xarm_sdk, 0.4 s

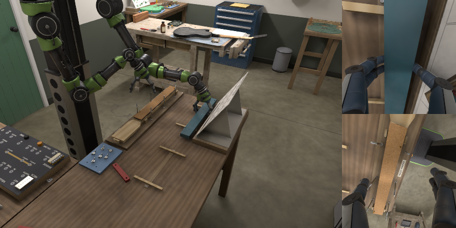R 338 145 1040, 0 0 -100, -93 -37 0, 126, tips 0 -75 145, 12 74 146, -12 74 146. L 680 310 896, 0 0 -100, 100 1 0, 51, tips 0 34 144, 12 -34 146, -12 -34 146. Base. Camera 1113 -940 1787, -38 73 -57, 88 48 2
right.set_servo_cartesian([338.2, 144.7, 1040.1, -179.9, 0.1, -68.2])
right.set_gripper_position(850)
right.move_thumb(0.0, -74.9, 145.2)
right.move_index(11.5, 73.9, 146.4)
right.move_middle(-11.5, 73.8, 146.4)
left.set_servo_cartesian([679.5, 310.3, 895.7, 179.9, 0.0, 90.3])
left.set_gripper_position(346)
left.move_thumb(0.0, 34.1, 144.4)
left.move_index(11.5, -34.4, 146.2)
left.move_middle(-11.5, -34.3, 146.1)
base.move(0.0, 0.0, 0.0)

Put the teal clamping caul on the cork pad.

right.set_servo_cartesian([338.2, 144.6, 1040.0, -179.9, 0.1, -68.2])
right.move_thumb(0.0, -74.1, 145.9)
right.move_index(11.5, 74.3, 146.2)
right.move_middle(-11.5, 73.9, 146.0)
left.set_servo_cartesian([677.7, 310.4, 905.6, 179.9, 2.4, 90.3])
left.set_gripper_position(248)
left.move_thumb(0.0, -0.4, 131.7)
left.move_index(11.5, -5.4, 138.2)
left.move_middle(-11.5, -5.4, 138.1)
